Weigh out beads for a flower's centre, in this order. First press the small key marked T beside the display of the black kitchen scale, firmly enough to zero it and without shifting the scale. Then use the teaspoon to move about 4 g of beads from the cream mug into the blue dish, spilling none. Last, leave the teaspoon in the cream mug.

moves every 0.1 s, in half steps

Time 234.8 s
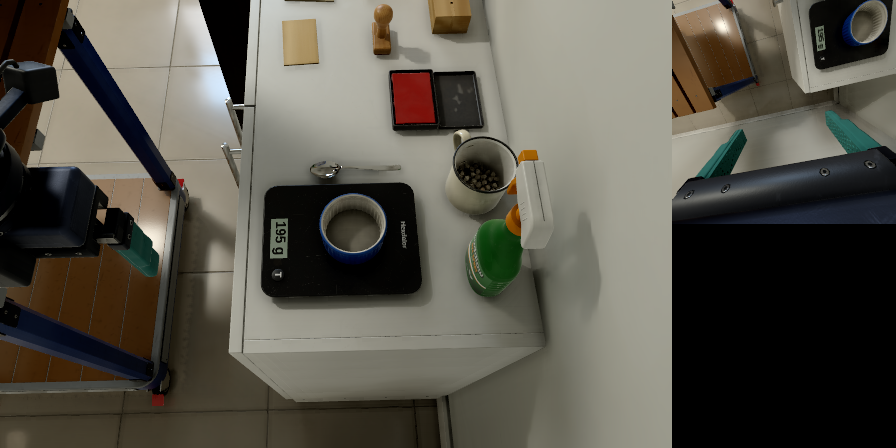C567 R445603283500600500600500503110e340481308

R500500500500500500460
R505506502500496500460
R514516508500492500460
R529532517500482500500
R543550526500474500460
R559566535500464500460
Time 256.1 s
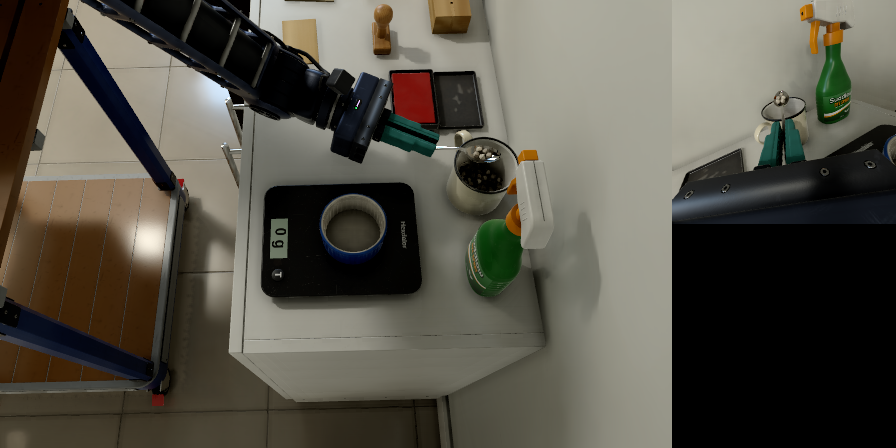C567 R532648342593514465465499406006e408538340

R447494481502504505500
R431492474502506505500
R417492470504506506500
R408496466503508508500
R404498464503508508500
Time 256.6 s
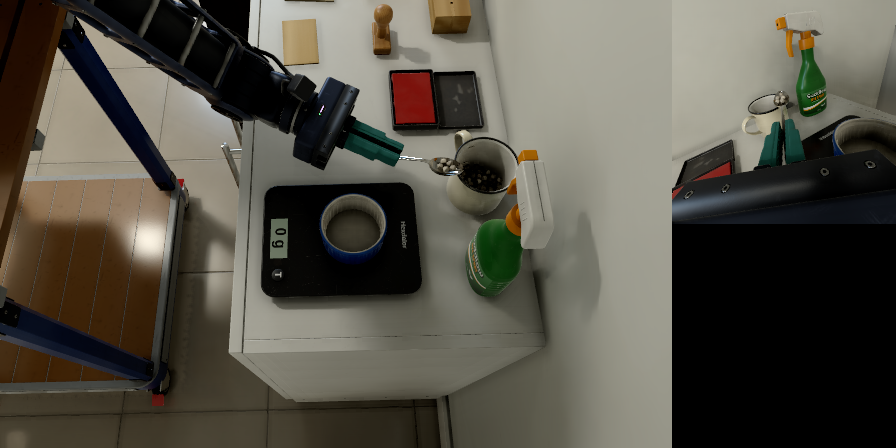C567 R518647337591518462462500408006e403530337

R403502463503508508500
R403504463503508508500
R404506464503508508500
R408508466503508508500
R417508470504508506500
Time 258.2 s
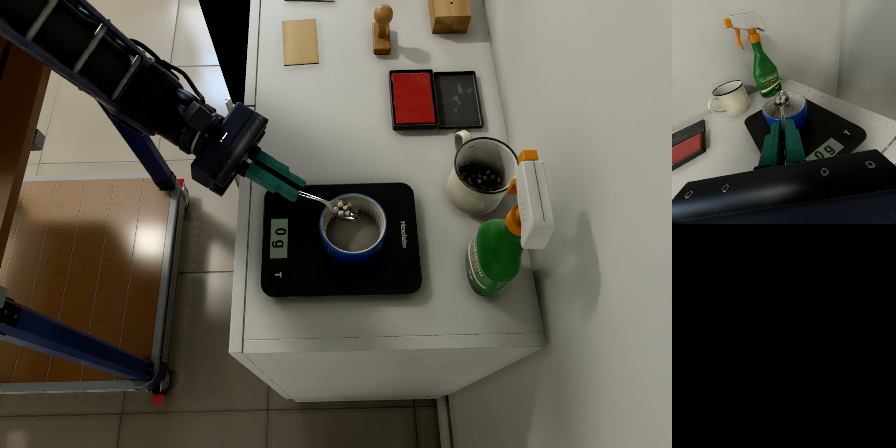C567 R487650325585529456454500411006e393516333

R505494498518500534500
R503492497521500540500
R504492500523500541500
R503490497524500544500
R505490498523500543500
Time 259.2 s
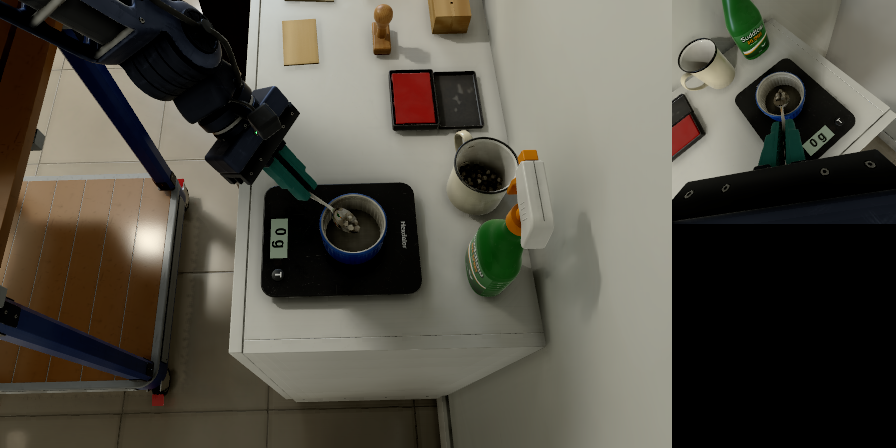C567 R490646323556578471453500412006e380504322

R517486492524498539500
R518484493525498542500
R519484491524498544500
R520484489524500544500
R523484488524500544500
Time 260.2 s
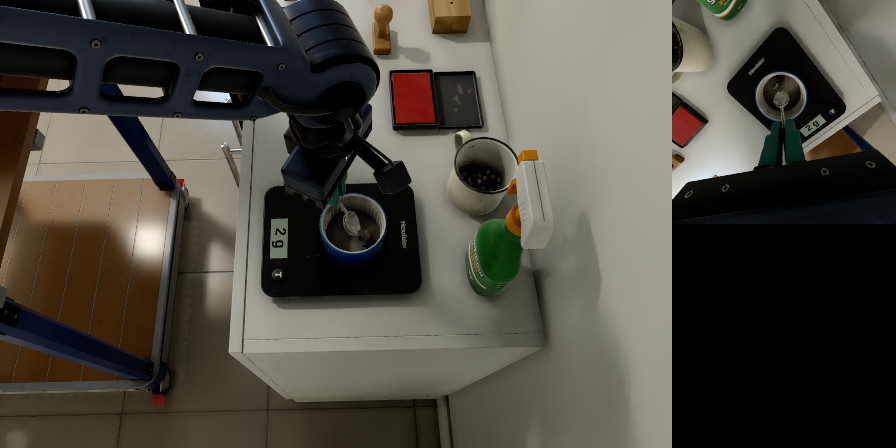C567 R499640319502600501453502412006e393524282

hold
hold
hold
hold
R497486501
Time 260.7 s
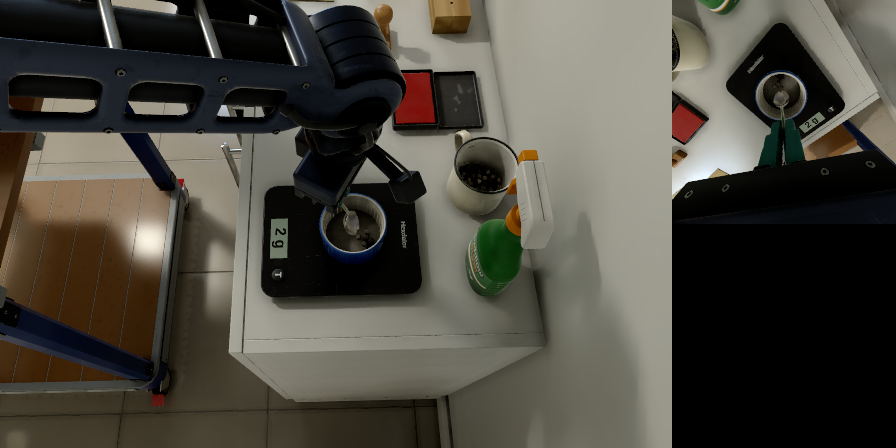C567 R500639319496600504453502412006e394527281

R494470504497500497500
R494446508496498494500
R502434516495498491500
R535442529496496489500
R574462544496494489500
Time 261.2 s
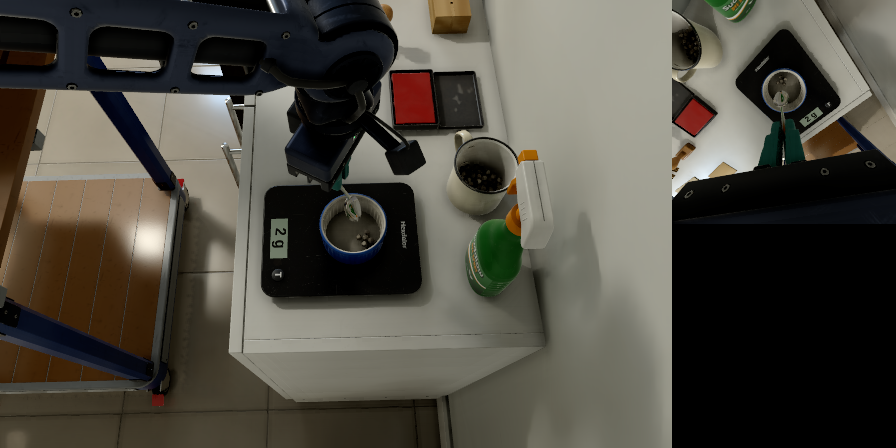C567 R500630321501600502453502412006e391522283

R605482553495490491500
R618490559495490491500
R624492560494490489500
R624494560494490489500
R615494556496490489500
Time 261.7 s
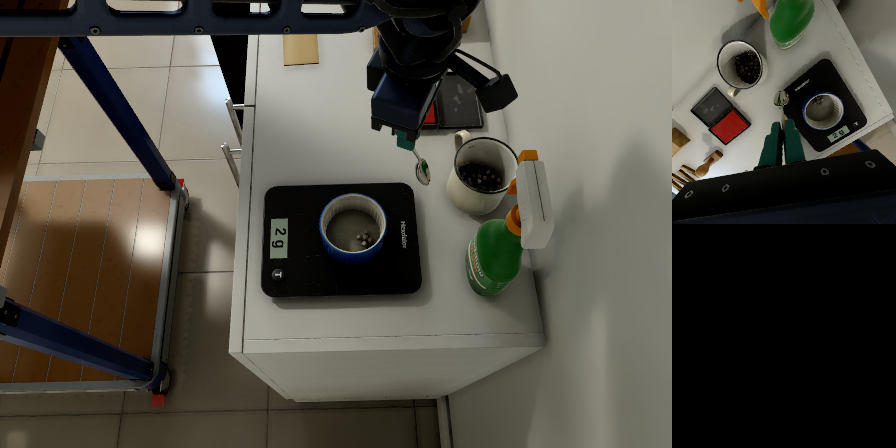C567 R523627332507600499460502408006e404535295

R601496549495492491500
R580496538497494492500
R558498526
R535502515
R516504507499498497500
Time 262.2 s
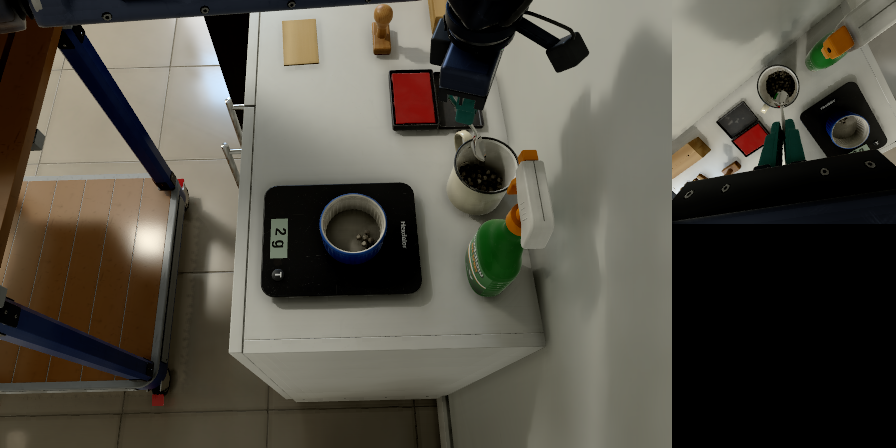C567 R539626339511599497464502407006e414548305

R505506502
R503504499
hold
hold
hold
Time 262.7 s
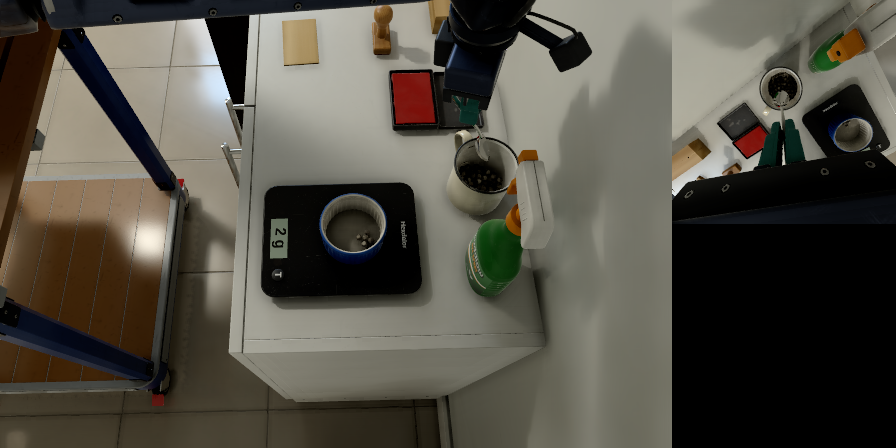C567 R540627340512599497464501407006e414549306

R503514499501500503500
R505532498502500505500
R511556496505500509500
R511570494506500511500
R511572494506500511500
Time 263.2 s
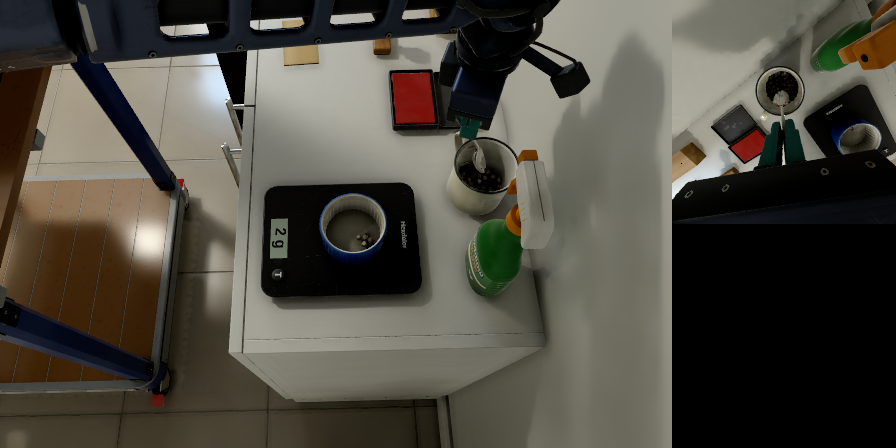C567 R541635339508600499464502407006e417556306

R508564497504500511500
R507556499503500508500
R507552499
R511544496500500500500
R513534495496500494500
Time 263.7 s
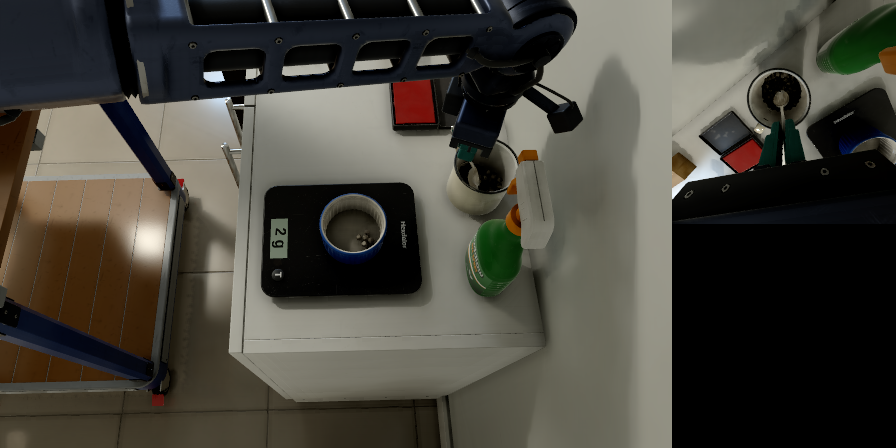C567 R543647338503600501464502407006e421567308

R516524494494500484500
R513520495490500474500
R511512496488500468500
R503502497485500465500
R497494503486500463500
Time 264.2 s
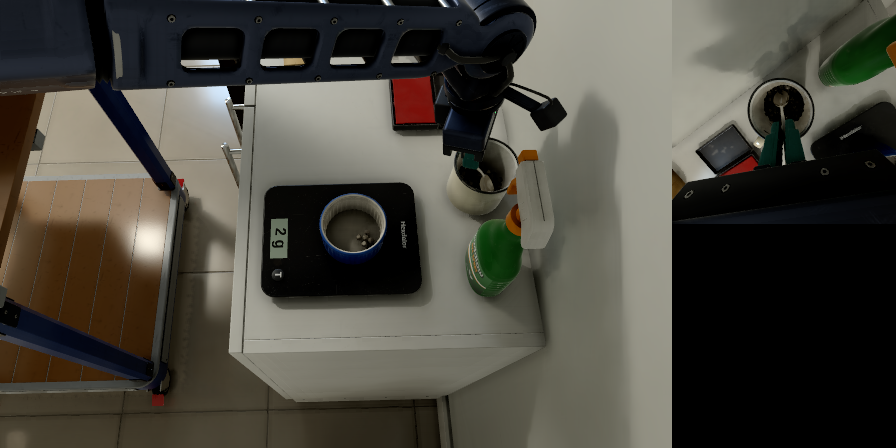C567 R545650338521597493464501407006e419559306

R488486503486500463500
R482484507485500460500
R479488508484500458500
R479490508483500455500
R480494506483500455500
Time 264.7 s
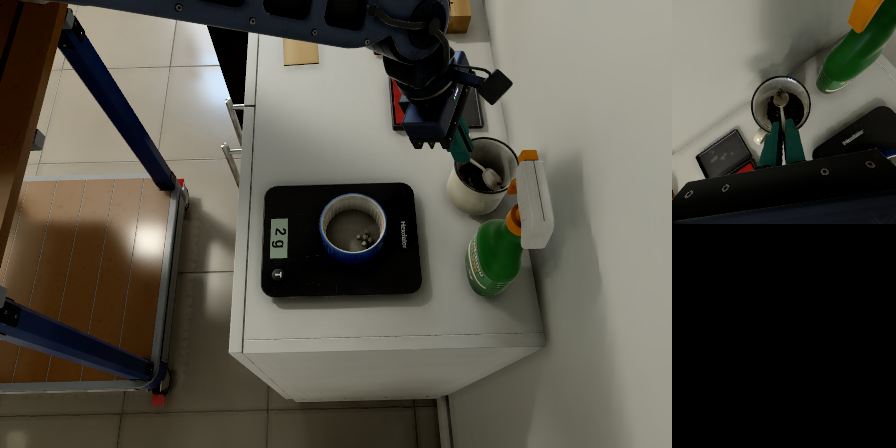C567 R542648339548586482464501407006e410540312

R479494508483498455500
R479496508483500455500e459444637
R476496509484500458500e461460636
R474498508485500460500e467474628
R474500508484500462500e474488609
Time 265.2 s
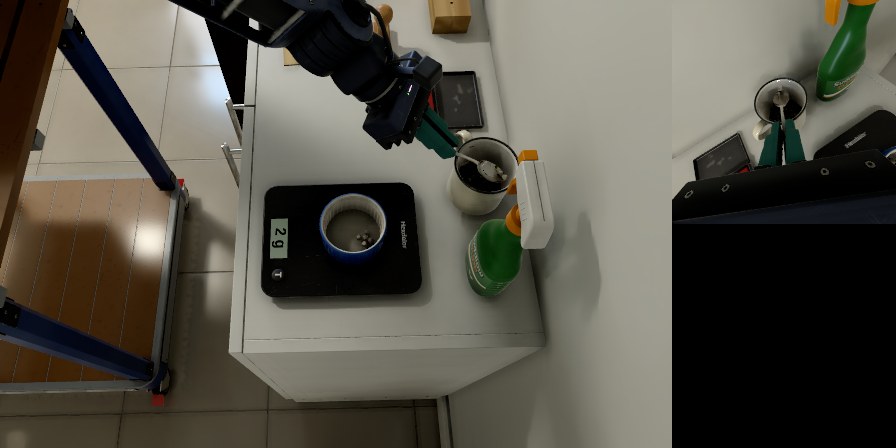C567 R538648340571565474465500406006e402529337

R476498509483500460500e486498577
R483498510483500455500e498510545
R488498508484500453500
R494500508484498451500
R497500507484498453500
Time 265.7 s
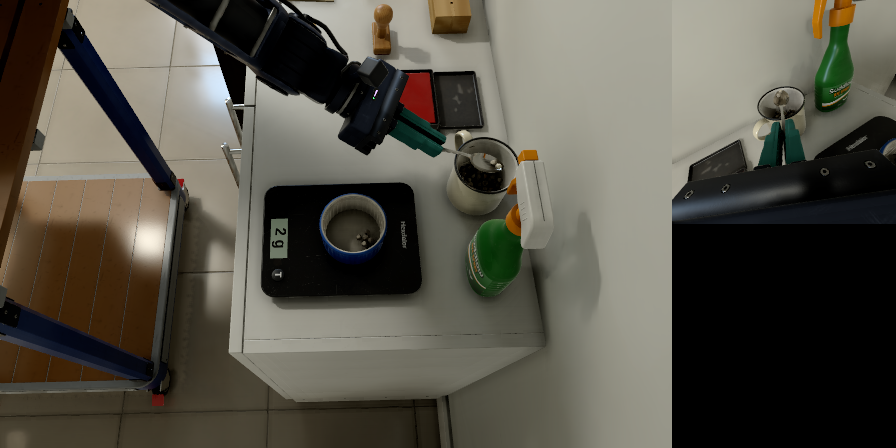C567 R535648341585541468465500406006e402531347

R498502505484498458500
R500502504488500464500
R499500502490500474500
R499502502
hold
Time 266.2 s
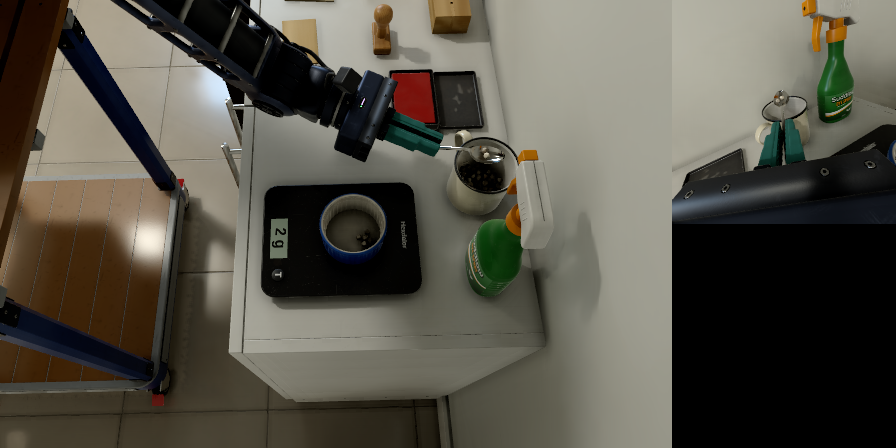C567 R534648342592517466465499406006e405538350

hold
hold
hold
hold
R500496500503500508500
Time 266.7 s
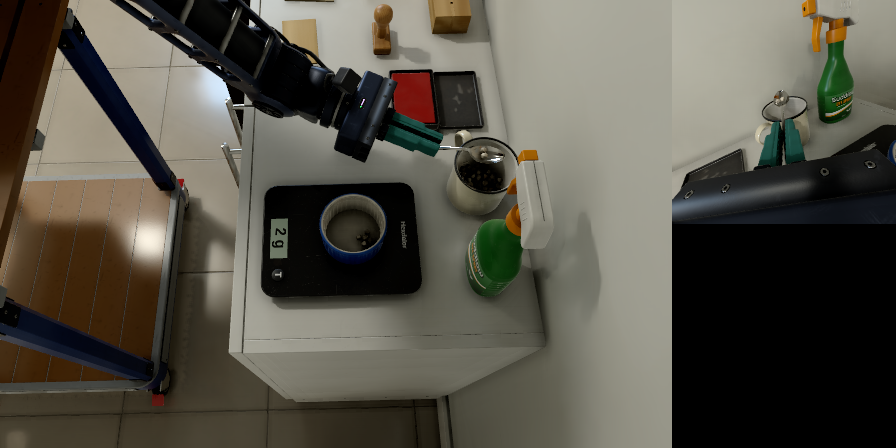C567 R534648342592517466465499406006e406538350

R499494502506502516500
R498490504512504527500
R498488505515506535500
R498486504518504543500
R499486502519504546500
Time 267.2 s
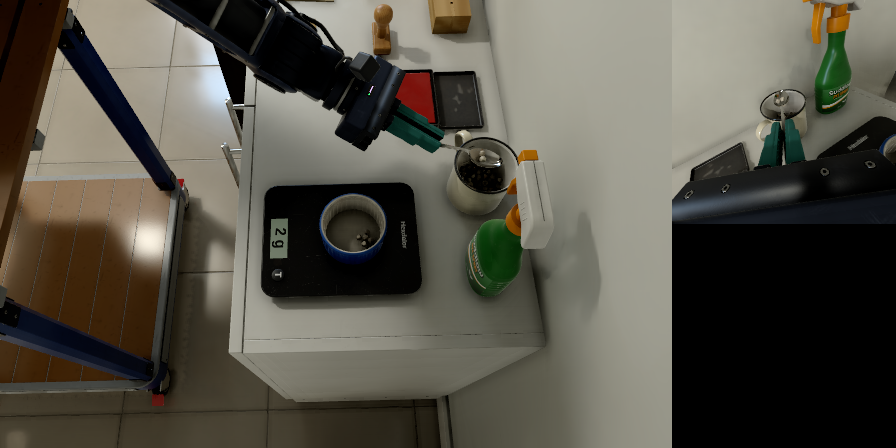C567 R534646342585539465462500407006e402532348

R502484501519502546500
R504484502519500546500e484468473
R505482502520500544500e495476438
R506484501520498544500e508486398
R507482499520500544500e517498374
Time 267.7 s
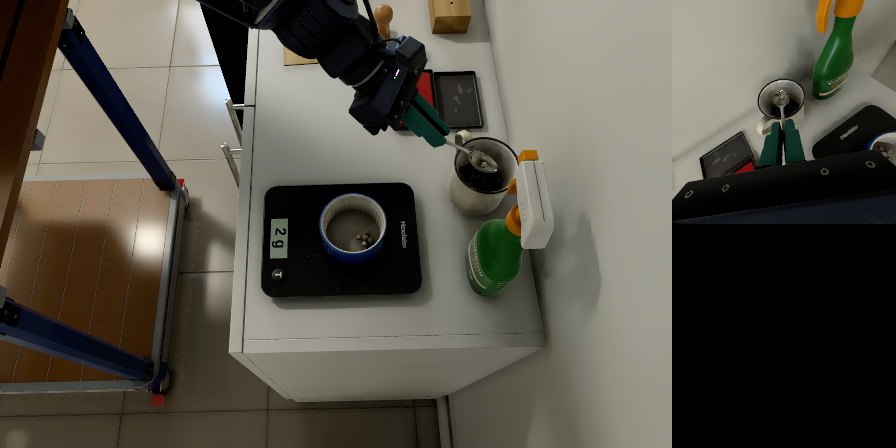C567 R535644342568567471461500408006e399525340

R507482499522498545500
R510486498522498545500
R513490495523498547500
R516494494521498547500
R519496491521500547500
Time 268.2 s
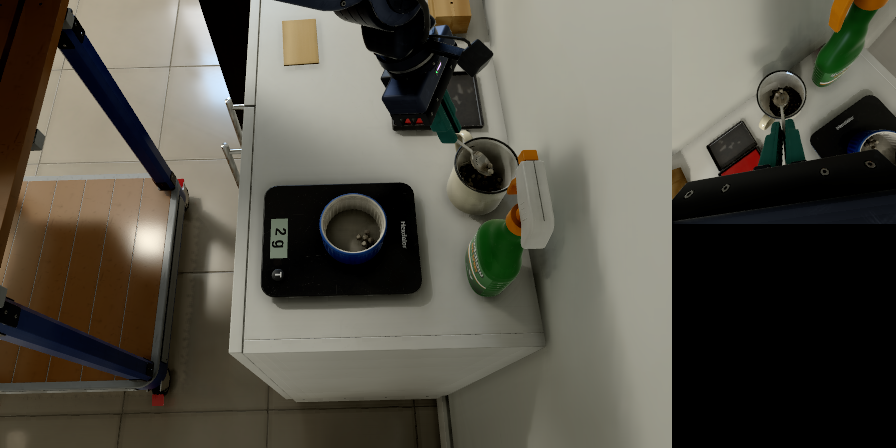C567 R537641341544588483462501408006e405532315

R519496491521500547500
R520496489521500547500
R520494489521500547500
R517496490520500544500
R514508493517500536500
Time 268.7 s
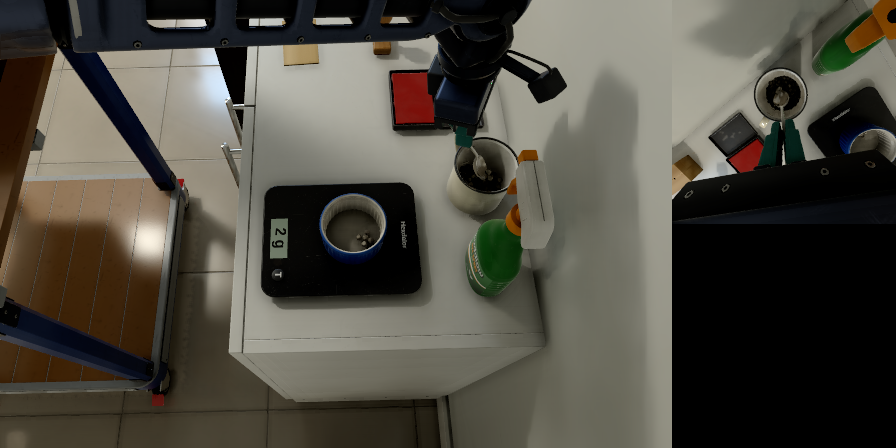C567 R542640340514599496461502408006e416552306

R510524493512500527500
R508538497508500517500
R506546496504500511500
R511540496501500503500
R514532493496500494500
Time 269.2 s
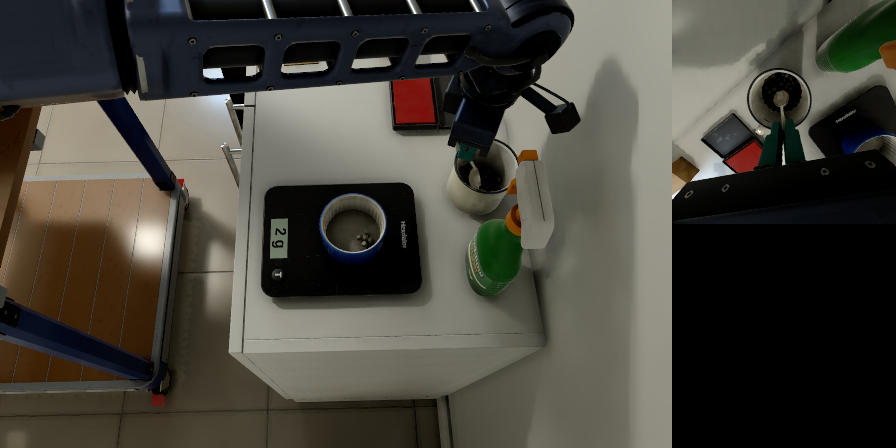C567 R543648339504600501461502408006e421566308

R517522492493500482500
R514518493488500473500
R511514494487500470500
R508512497488500473500
R503502499490500478500
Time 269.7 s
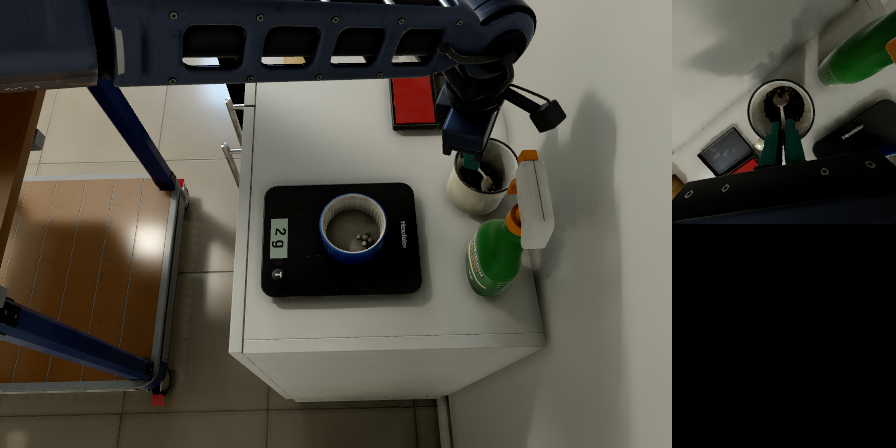C567 R546651337521598493461502408006e419559307

R497490503492500479500
R489482504491500476500
R486482507489500471500
R482486507485500465500
R481490509482500461500
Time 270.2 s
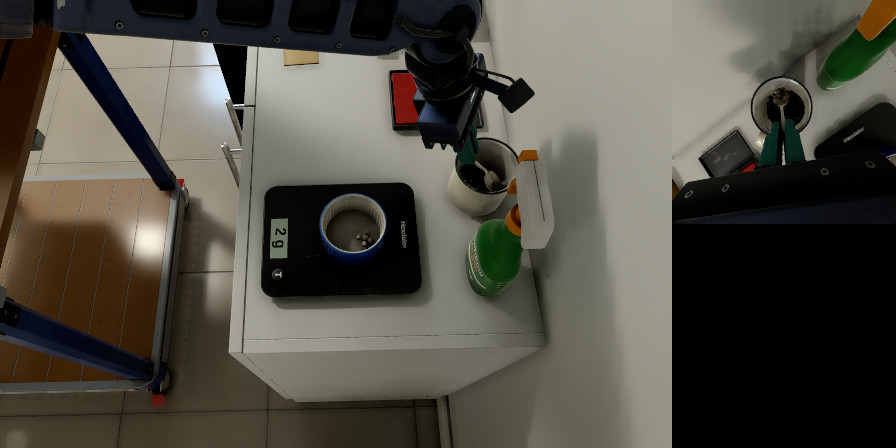C567 R544648338539591485461502408006e413546310

R479492508481500459500
R481494509480500456500
R479496508480498456500e459436616
R478496510480498456500e459450635
R474498508482500457500
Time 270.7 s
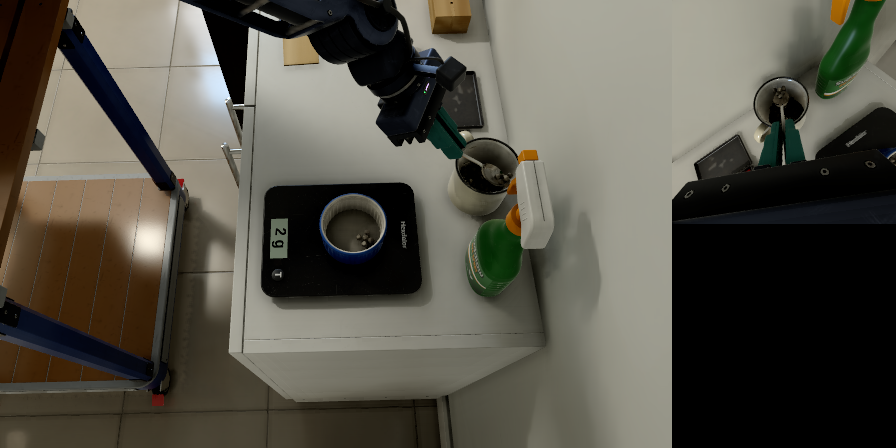C567 R540648340562574475462501408006e405532329

R473498512483500460500
R474498510483500460500
R478496510482500457500
R485498509481500454500e497516556
R490498509481500454500
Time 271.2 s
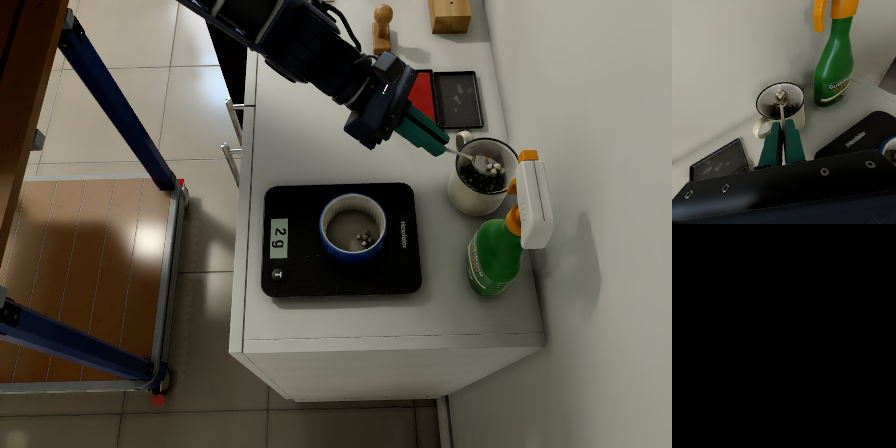C567 R535648341582547466462500408006e400530351

R496500509481498454500
R498502505483500455500
R498502504485500460500
R498502504486500467500
R499502502490500478500
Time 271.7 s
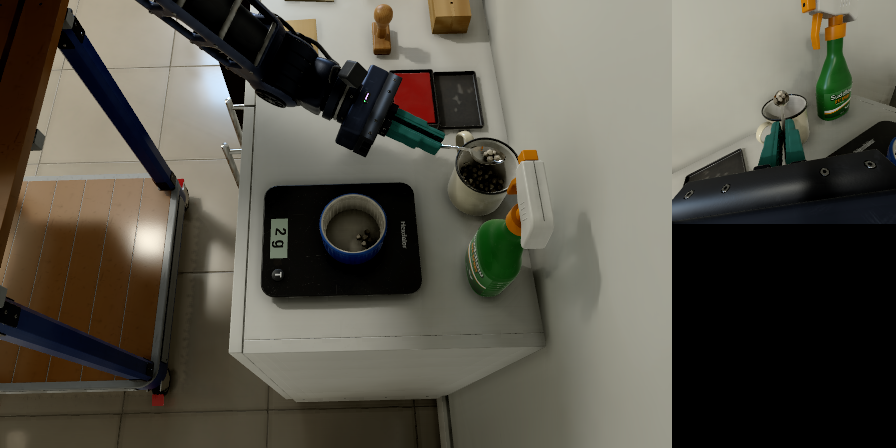C567 R535648342591519463462499407006e404538357

R500500500
hold
hold
hold
hold
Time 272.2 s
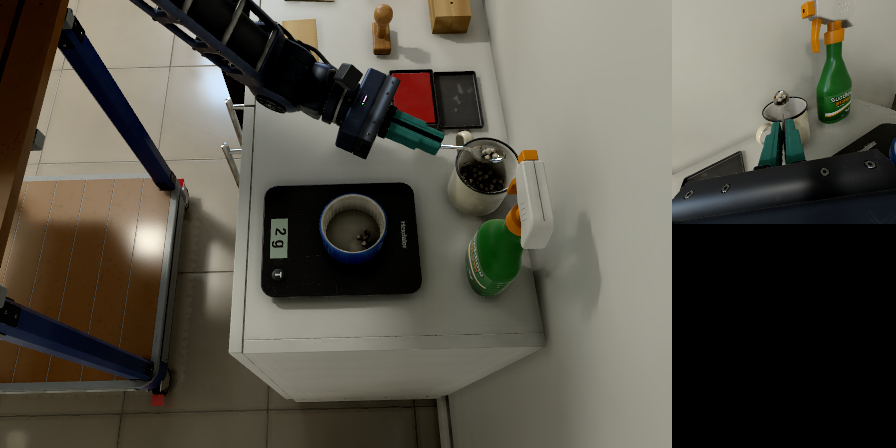C567 R535648342591516462462499408006e405540358

hold
hold
hold
R500498500504500506500
R497496501507500514500
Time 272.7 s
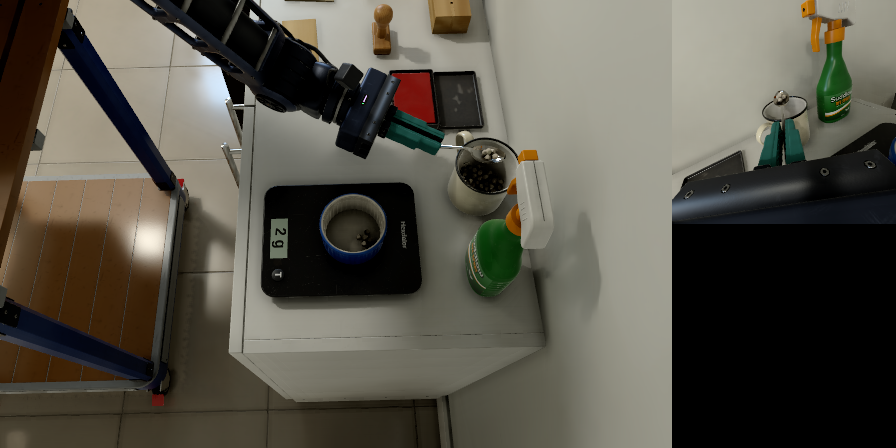C567 R535648342591516462462499408006e405540357

R497492501511500525500
R496490500514500533500
R496486500516500538500
R497486501518500543500
R499486502520500544500
